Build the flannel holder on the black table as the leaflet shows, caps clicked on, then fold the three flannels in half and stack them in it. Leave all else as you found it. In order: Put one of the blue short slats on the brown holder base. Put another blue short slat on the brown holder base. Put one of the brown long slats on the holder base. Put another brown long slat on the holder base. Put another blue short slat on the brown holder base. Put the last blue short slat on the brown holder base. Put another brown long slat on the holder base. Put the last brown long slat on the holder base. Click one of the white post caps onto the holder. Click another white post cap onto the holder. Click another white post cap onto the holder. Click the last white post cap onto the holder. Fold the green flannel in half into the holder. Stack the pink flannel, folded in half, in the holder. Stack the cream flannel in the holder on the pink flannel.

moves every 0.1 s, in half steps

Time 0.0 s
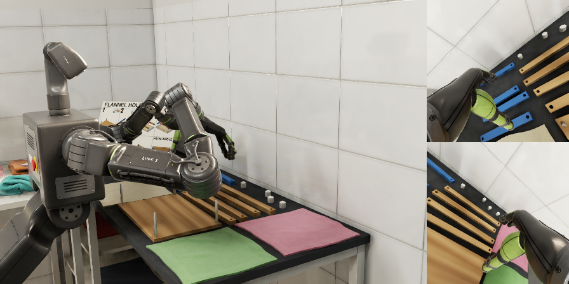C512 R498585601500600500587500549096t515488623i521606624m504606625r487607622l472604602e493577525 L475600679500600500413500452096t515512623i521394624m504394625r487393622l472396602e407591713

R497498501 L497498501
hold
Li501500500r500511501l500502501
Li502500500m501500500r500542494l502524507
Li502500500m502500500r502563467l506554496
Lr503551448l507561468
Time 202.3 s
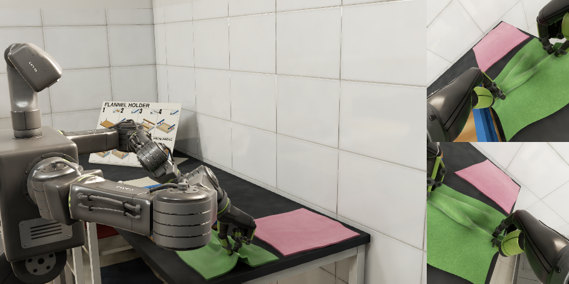C512 R511622518495600506585501553000t517539623i520555625m507545563r490543556l478542551e488565426 L487619554501600493408498461000t512445620i522457623m506429624r490457556l478458551e434571619

R497474501 L496482500
R497474501 L496484500
R499472502t502520492i502481491 L497484501
R497474501t502520492 L497484501
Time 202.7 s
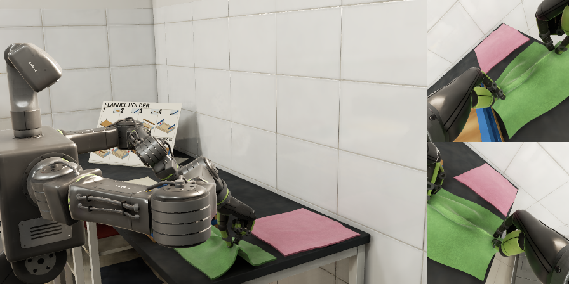C512 R511617518495600506585501553000t515538623i516555625m507545563r490543556l478542551e488564425 L487616554501600493408498461000t512445620i522457623m506429624r490457556l478458551e434569619

R497480501 L497488501
R497488501
L497496501
hold
L497498501
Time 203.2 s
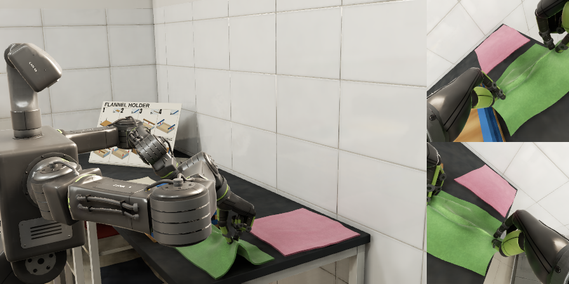C512 R511615518495600506585501553000t515538623i516555625m507545563r490543556l478542551e487563425 L487615554501600493408498461000t512445620i522457623m506429624r490457556l478458551e434569619

hold
R497490501 L497490501
R498474499e497484498 L497472501
R499460497e496480500 L497460501
R498456499e497486498 L497456501
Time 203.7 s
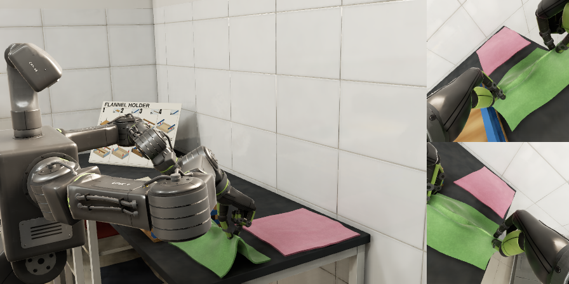C512 R511610518495600506585501553000t515538623i516555625m507545563r490543556l478542551e487561425 L487611554501600493408498461000t512445620i522457623m506429624r490457556l478458551e434566619

R498456499 L496458502
R500456500 L499458502
R499458502 L498460503
R499462502 L498460503
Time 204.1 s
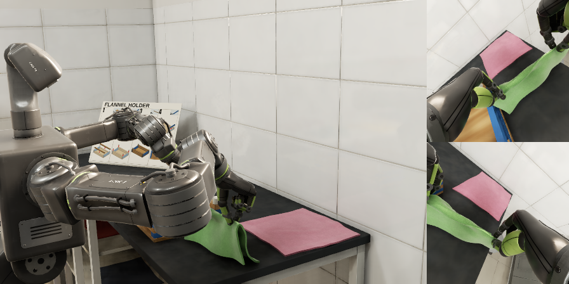C512 R512602518495600506585501553000t515538623i516555625m507545563r490543556l478542551e487558425 L487602554501600493408498461000t512445620i522457623m506429624r490457556l478458551e434561619

R499462502 L498462503
R499464502 L498464503e496476502
R500464504 L500464504e497472498
R500462504 L500464504e498476496
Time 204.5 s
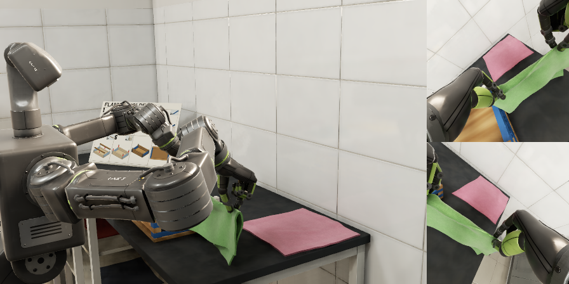C512 R512594518495600506585501553000t515538623i516555625m507545563r490543556l478542551e487556426 L487594555501600493408498461000t512445620i522457623m506429624r490457556l478458551e433556619

R498464503 L498464503e499486497
R498462503 L498462503e499484497
R498472503 L499472502e499486497
R497484501 L499486502
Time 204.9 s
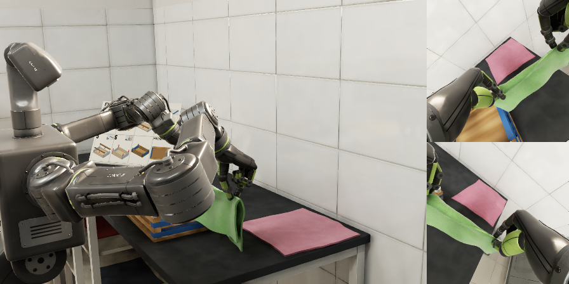C512 R512587519495600506585501553000t515538623i516555625m507545563r490543556l478542551e487553427 L487587555501600493408498461000t512445620i522457623m506429624r490457556l478458551e433553618

R497496501
hold
hold
hold
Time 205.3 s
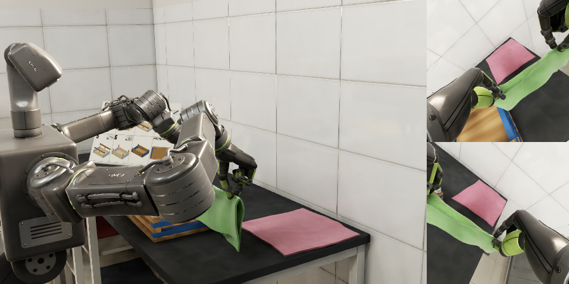C512 R512587519495600506585501553000t515538623i516555625m507545563r490543556l478542551e488553427 L487587555501600493408498461000t512445620i522457623m506429624r490457556l478458551e433553618

hold
hold
hold
hold
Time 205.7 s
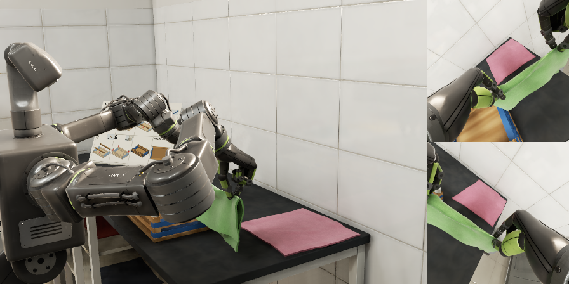C512 R512587519495600506585501553000t515538623i516555625m507545563r490543556l478542551e488553427 L487587555501600493408498461000t512445620i522457623m506429624r490457556l478458551e433553618

hold
hold
hold
R493480515 L495482516
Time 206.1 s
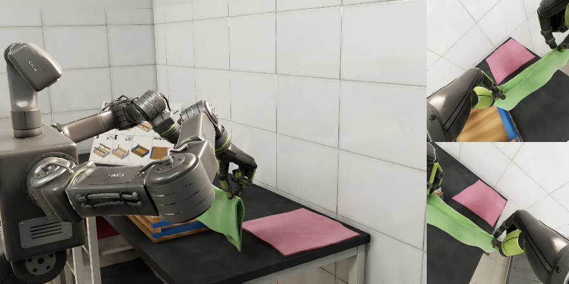C512 R512587519495600506585501553000t515538623i516555625m507545563r490543556l478542551e488553427 L487587555501600493408498461000t512445620i522457623m506429624r490457556l478458551e433553618

R490464529 L491464530
R488456535 L489458538
R489458538 L491462541
R492472549 L493476550
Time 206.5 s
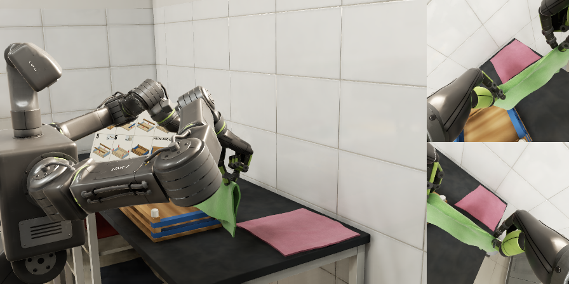C512 R510579525495600506585501553000t515538623i516555625m507545563r490543556l478542551e491548434 L486580563501600493408498461000t512445620i522457623m506429624r490457556l478458551e428550623

R493490561 L495490562
R493498570e523474563 L494498571
R493500573e519472565 L493500573
R493498570e518480567 L493500570
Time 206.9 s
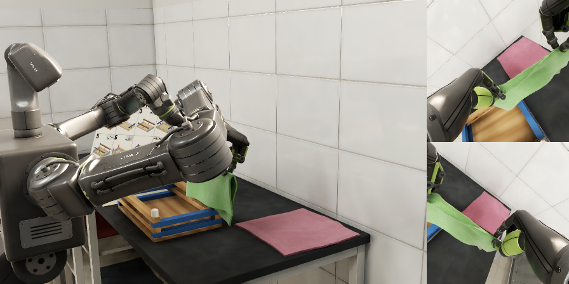C512 R509578540495600505585502553000t515538623i517555625m507545563r490543556l478542551e496542448 L485579577501600493408498461000t512445620i522457623m506429624r490457556l478458551e420553632

R494498569e516486566 L491498569
R494496569 L494498569
R494496569 L494498569
R494498569 L493498570e456508527
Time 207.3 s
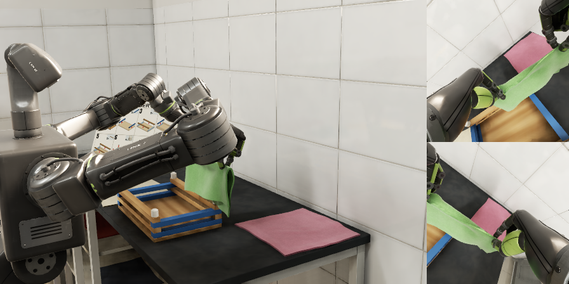C512 R508578555495600505585502553000t515538623i517555625m507545563r490543556l478542551e498539463 L484579592501600493408498462000t512445620i522457623m506429624r490457556l478458551e410556639

R494500569 L493496570e454506526
R492498568 L493496570
R492496568 L494498569
R494498569 L494498569
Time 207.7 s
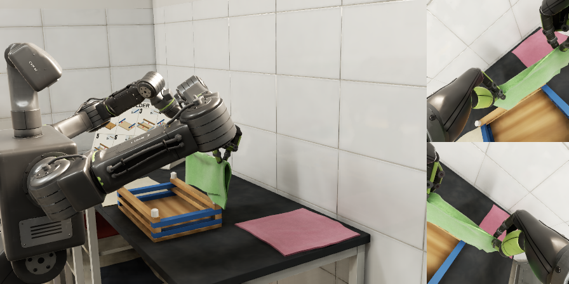C512 R507578570495600505585502553000t515538623i517555625m507545563r490543556l478542551e498537478 L482579608501600493408498461000t512445620i522457623m506429624r490457556l478458551e401558643

R495500567 L494498569
R495498567 L495498567
R495496567 L494496569
R494498569 L494496569
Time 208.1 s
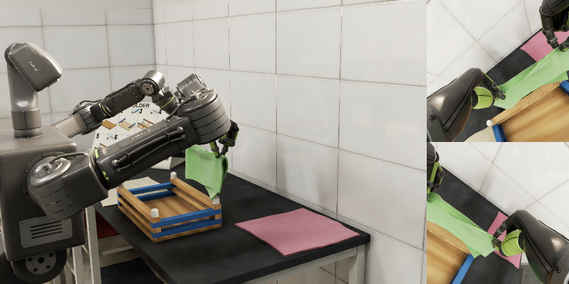C512 R506578586495600505585502553000t515538623i517555625m507545563r490543556l478542551e496537493 L481579623501600493408498462000t512445620i522457623m506429624r490457556l478458551e394560646

R494500564 L493500566
R496510549 L495512551
R499522537 L497522536e478506505
R500530528 L500528528e481508505
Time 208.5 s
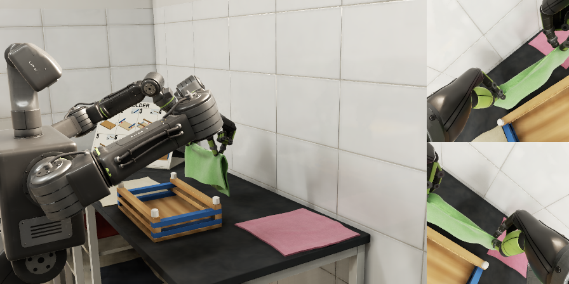C512 R505581598495600505585502553000t515538623i517555625m507545563r490543556l478542551e493539504 L480582635501600493408498462000t512445620i522457623m506429624r490457556l478458551e389562648

R499530525 L499528525e488516504
R498526515 L498530515e491520504
R496528502 L496530502e489514503
R496532495 L496530495
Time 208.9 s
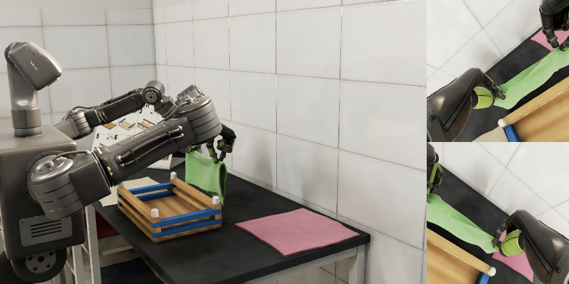C512 R504588602495600505585502553000t515538623i517555625m507545563r490543556l478542551e493542508 L480589639501600493408498461000t512445620i522457623m506429624r490457556l478458551e386565648

R497526493 L497524493
R497528493 L497528493
R496528495 L496526495
R497516498 L497516498
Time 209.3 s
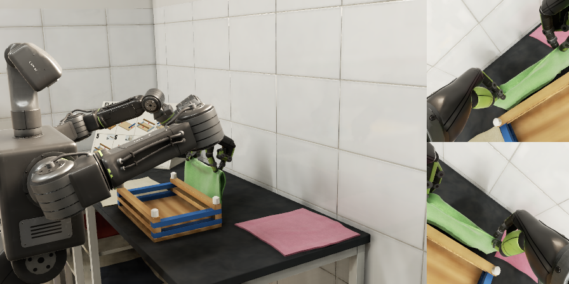C512 R504594601495600505585501553000t515538623i517555625m507545563r490543556l478542551e494545508 L479595638501600493408498461000t512445620i522457623m506429624r490457556l478458551e384568649

hold
hold
hold
hold
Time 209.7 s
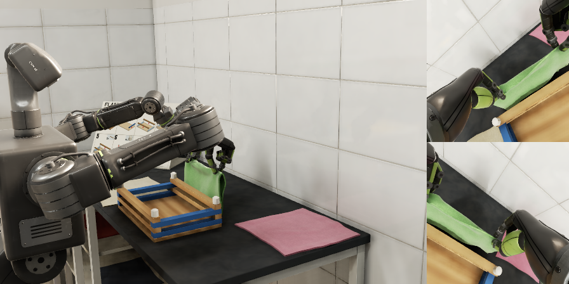C512 R503595601495600506585501553000t515538623i517555625m507545563r490543556l478542551e494545508 L479596639501600493408498461000t512445620i522457623m506429624r490457556l478458551e384568649

R500498496
R501498494 L500496496
L501496494
hold
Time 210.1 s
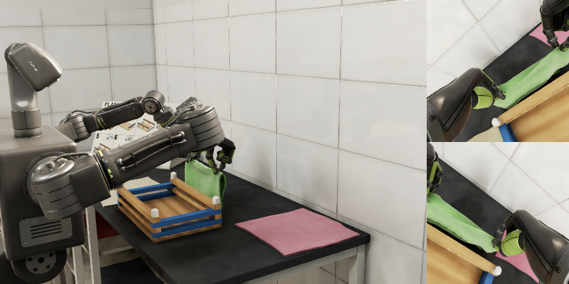C512 R504595601495600506585501553000t515538623i517555625m507545563r490543556l478542551e494545507 L479596638501600493408498461000t512445620i522457623m506429624r490457556l478458551e384568649

hold
hold
hold
hold
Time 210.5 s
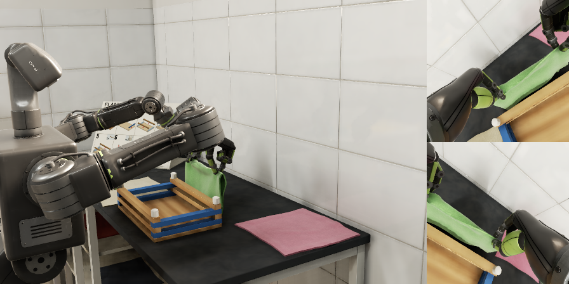C512 R504595601495600506585501553000t515538623i517555625m507545563r490543556l478542551e494545507 L479596638501600493408498461000t512445620i522457623m506429624r490457556l478458551e384568649

hold
hold
hold
hold
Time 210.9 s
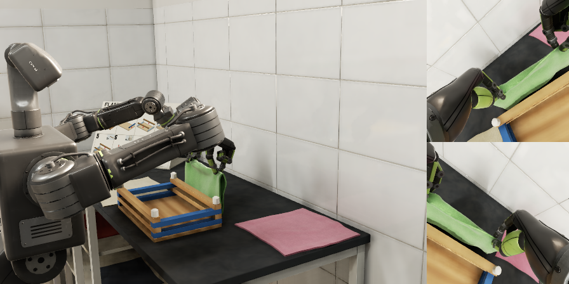C512 R504595601495600506585501553000t515538623i517555625m507545563r490543556l478542551e494545507 L479596638501600493408498461000t512445620i522457623m506429624r490457556l478458551e384568649

hold
hold
hold
hold
hold
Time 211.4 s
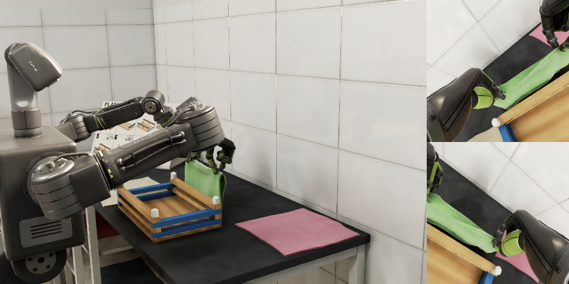C512 R504595601495600506585501553000t515538623i517555625m507545563r490543556l478542551e494545507 L479596638501600493408498461000t512445620i522457623m506429624r490457556l478458551e384568649

hold
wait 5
R482500487 L479500488
R462502477 L462504477
R454500472 L455504473
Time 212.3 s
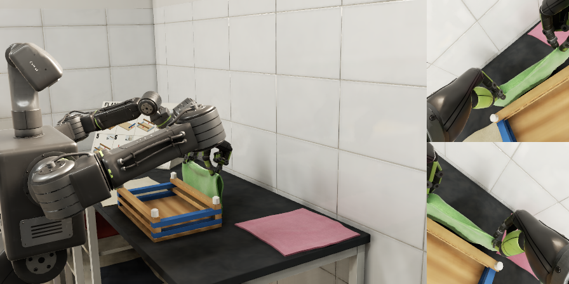C512 R500596599495600506585501553000t515538623i517555625m507545563r490543556l478542551e495545506 L475596636501600493408498461000t512445620i522457623m506429624r490457556l478458551e381569649

R457500474 L457502474
R464504478 L462502477499500502500
R471506482 L469502481
R473504483499500502500 L474502485498500503500
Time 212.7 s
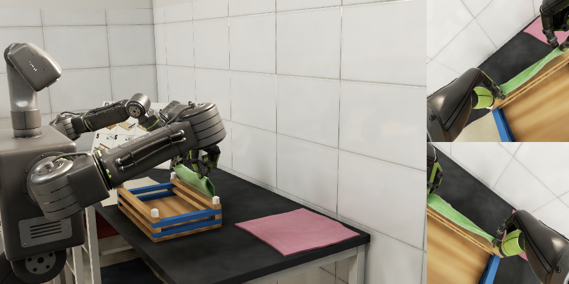C512 R492597594495600506585501553000t515538623i517555625m507545563r490543556l478542551e495543504 L467597631501600493408498461000t512445620i522457623m506429624r490457556l478458551e374569650

R473502483498500503500 L474502485498500503500
R473502483 L473502483498500503500
R471504482 L471504482498500503500
R471510482499500502500 L471508482497500505500
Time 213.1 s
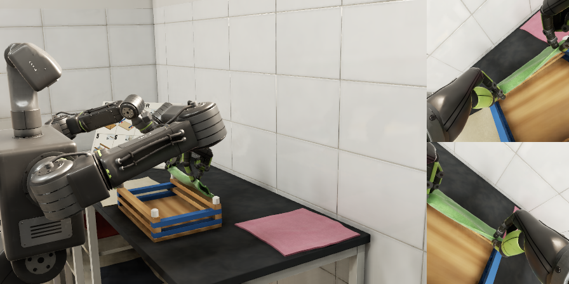C512 R486598591494600505585503553000t515538623i517555625m507545563r490543556l478542551e495543503 L461598628498600491408495461000t512445620i522457623m506429624r490457556l478458551e370569650

R471516482498500503500 L472514481497500505500
R469518481498500503500 L472518481499500506500
R469518481498498503500 L471518482498500508500
R474522485498498503500 L474520485496500507500
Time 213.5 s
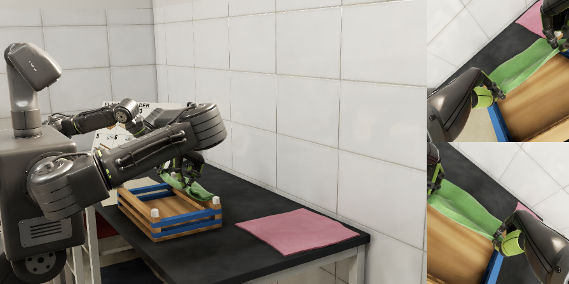C512 R480602587492600504584505553000t515538623i517555625m507545563r490543556l478542551e496544503 L455602625494599489408490461000t512445620i522457623m506429624r490457556l478458551e367570649

R479526488498500503500e500504504 L479524488496500507500e484498500
R479528488498500503500 L482526487496500507500
R482526487498500503500 L482524487497500505500
R484528488 L481528489497502505500
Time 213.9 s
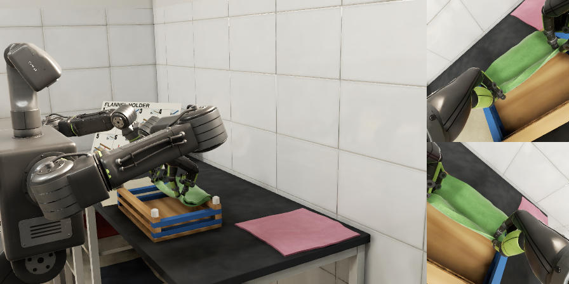C512 R475608585489599502584508553000t515538623i517555625m507545563r490543556l478542551e496545503 L451608622490598486409485462000t512445620i522457623m506429624r490457556l478458551e364570649

R483528490499500502500 L485528491499500506500
R485528491 L487528490500500504500
R487526490499500502500 L487526490498500503500
R492516493 L491516492
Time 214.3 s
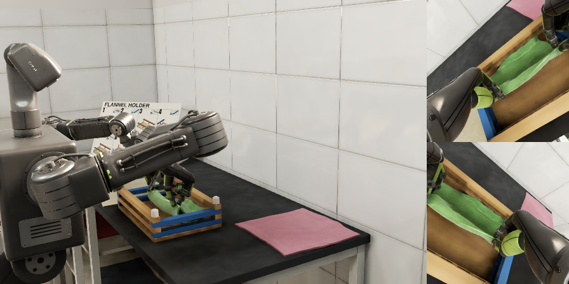C512 R472615583488599501584509553000t515538623i517555625m507545563r490543556l478542551e496548504 L448615620486598485409481462000t512445620i522457623m506430624r490457556l478458551e362572649

hold
hold
hold
R494504494500500504500 L493504496499500502500
R489510491497500510500 L488510493497500505500
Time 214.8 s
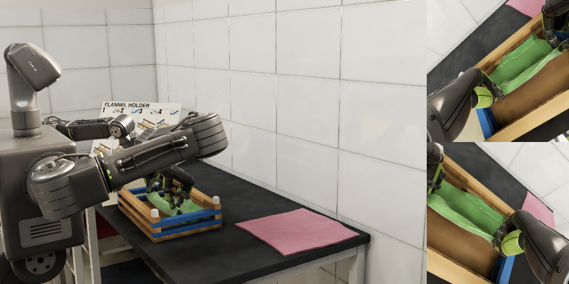C512 R471616583487599501584511553000t515538623i517555625m507545563r490543556l478542551e496549504 L447616620485598484410480462000t512445620i522457623m506430624r490457556l478458551e362572649

R485514491494500510500 L485512491498500508500
R486512492495500509500 L485510491498500508500
R487514490495500509500 L487512490496500507500
R487512490497500510500 L487512490496500507500
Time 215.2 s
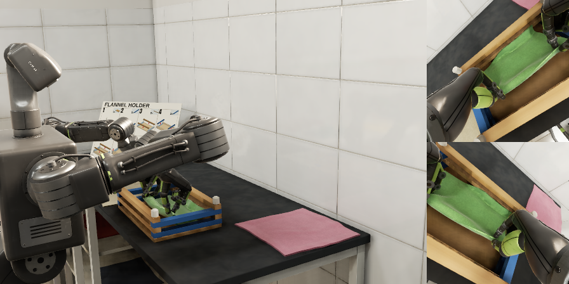C512 R468619581480598496583519552000t515538623i517555624m507545563r490543556l478542551e497552505 L444619618480596481411474463000t512445620i522457623m506430624r490457556l478458551e361573649

R487512490498500508500 L487510490
R487510490497500505500 L487508490498500503500
R487510490498500503500 L486508492
R488510493498500503500 L488508493499500502500
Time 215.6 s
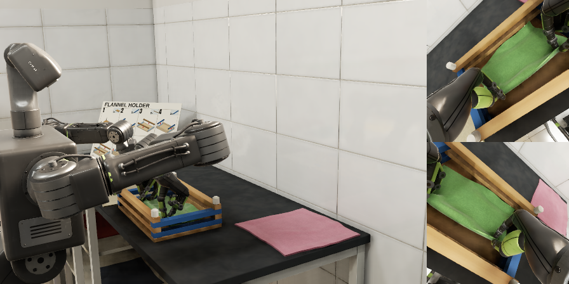C512 R465622579475597494582524552000t515538623i517555624m507545563r490543556l478542551e497554505 L441622617477595479412471463000t512445620i522457623m506430624r490457556l478458551e360573649

R488510493498500503500 L488508493499500502500
R489510491498500503500 L489508491498500503500
L492506493
R498500496
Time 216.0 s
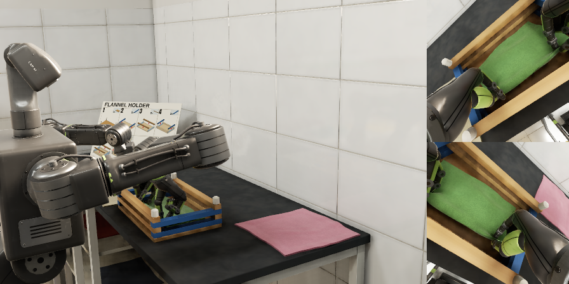C512 R463624578473596493582527551000t515538623i517554624m507545563r490543556l478542551e497555505 L439623615476595478412470464000t512445620i522457623m506430624r490457556l478458551e359573648

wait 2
Rt502518493i503483493l500500501 L498498499t507480488i496510495r500500501l500500501
R501496498t501507497i501494497m500500502r500498504l501499503 L500496500t505497497i500499499m500510498r500502503l500500503
R503488499t500495500i498506500m500499506r500496506l501498507 L502490501t503519503i501485502m500506501r500502505l501502506
R506482501t499491501i497511501m500498509r500498505l500498505 L504484500t504521503i502479502m500504501r500502508l501503507
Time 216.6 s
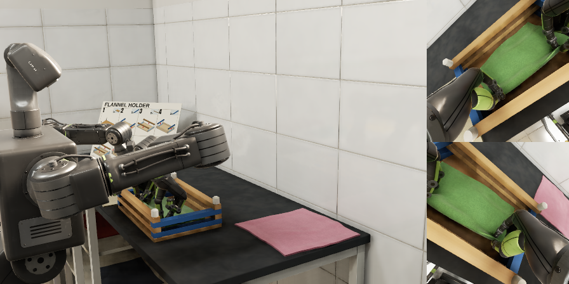C512 R464623579473596493582526551000t515536623i516557624m507544567r490540561l479540556e497555505 L439622616476595478412469464000t512451620i523453622m506433624r490459560l478460555e359573648

R506476501t500489501i498512501m500499505 L506478501503500499500t503527504i502480503m500503501l500501503
R506472501502500497500t500493501i499507501m500500502r500500502l500500502 L508472502502500497500t503521503i501486502r500500504l500500502
R506470501t500498500i500502500m499500502r500500502 L508470502503500495500t500508501i499492501m501503500r500500502l500500502
R506470501503500495500i500499500r500500502 L508470502503500495500t499500500l500500502
